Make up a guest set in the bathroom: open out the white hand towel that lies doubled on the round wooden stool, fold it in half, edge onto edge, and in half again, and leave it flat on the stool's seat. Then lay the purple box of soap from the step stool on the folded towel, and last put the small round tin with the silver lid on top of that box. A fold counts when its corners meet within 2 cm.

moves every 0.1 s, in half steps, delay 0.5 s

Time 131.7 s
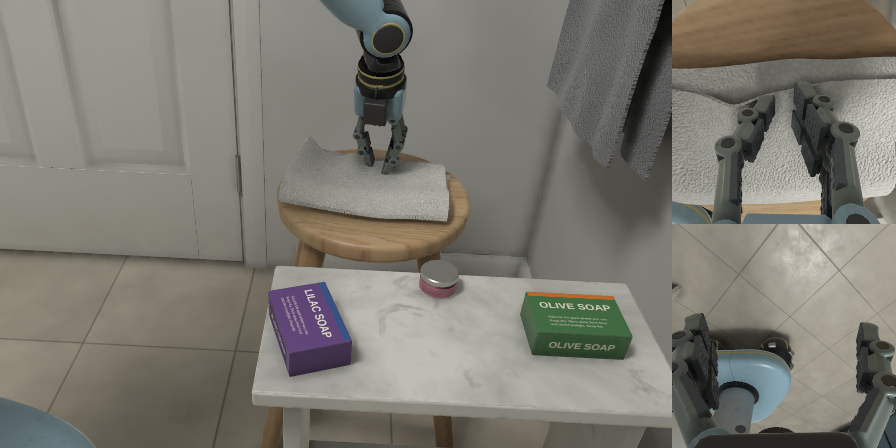C534 R435570190499600501427500432104e382501247 L520619467506597522598499479016e468508425

hold
hold
L498504500
hold
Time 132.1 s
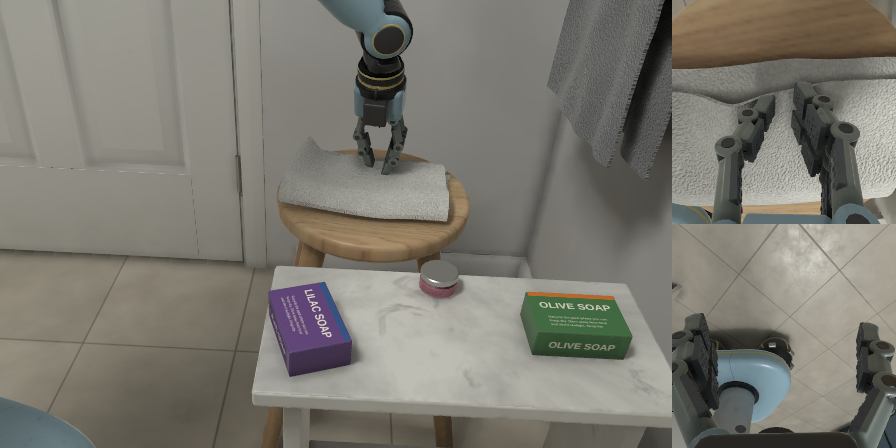C534 R435570190499600501427500432104e382501247 L520619467506597522598499479016e468508424

L498506500500500502512
L492506501
L488506503500500500522
L485506504
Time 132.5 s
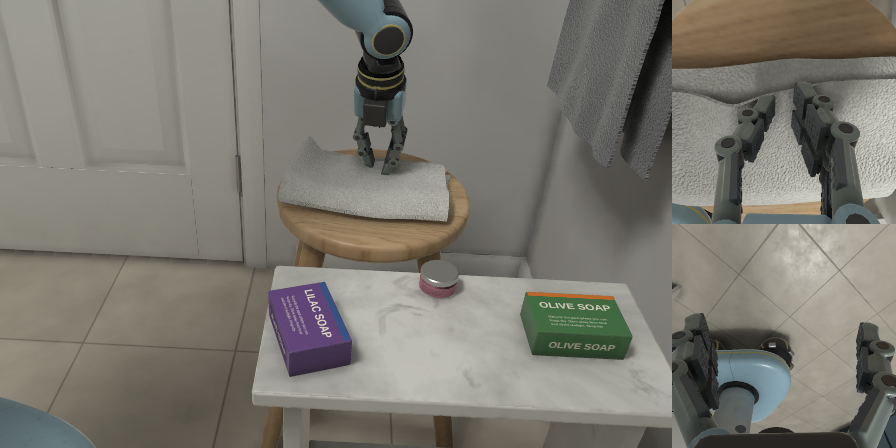C534 R435570190499600501427500432104e382501247 L520619466506597522598499479016e468508424

L486506502500500500518
L486506502
L486506502500500500519
L485506504
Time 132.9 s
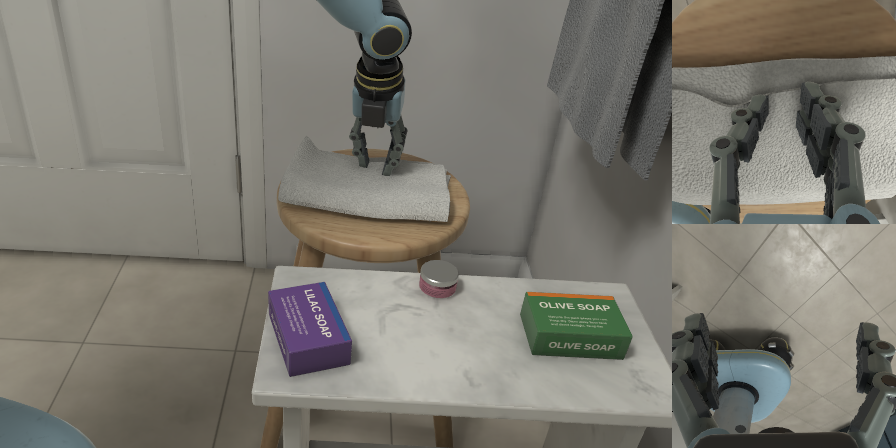C534 R435571190499600501427500432104e382501247 L518619467505597522598499479030e467508425

L485506504500500500518
L486506502
L486508502500500500519
L486508502
